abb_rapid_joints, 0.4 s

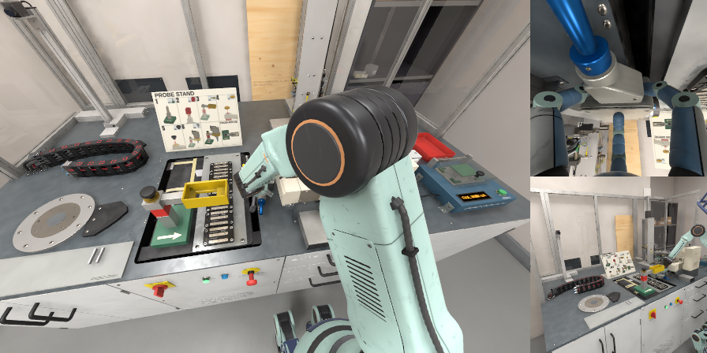R joints -26 27 113 -88 27 60, 534 155 908, 59 -17 -79, 62 73 30, 61, tips 0 -45 146, 37 22 145, -24 14 142. Torso joints 250. Base. Camera 52 199 1497, 66 -10 -74, -14 -99 0
MoveAbsJ [-25.7,26.8,112.9,-88.1,27.3,60.3], vmax, fine, tool0;
g_MoveTo 61.3;
Set_thumb [0.0,-45.0,146.1];
Set_index [37.0,22.1,145.3];
Set_middle [-24.0,13.9,141.5];
Set_torso [250.5];
Set_base [0.0,0.0,0.0];

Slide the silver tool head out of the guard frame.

MoveAbsJ [-25.6,26.8,112.7,-86.1,26.9,58.6], vmax, fine, tool0;
g_MoveTo 85.0;
Set_thumb [0.0,-53.3,146.4];
Set_index [45.1,26.1,146.5];
Set_middle [-42.5,25.0,147.1];
Set_base [-0.1,0.1,0.0];
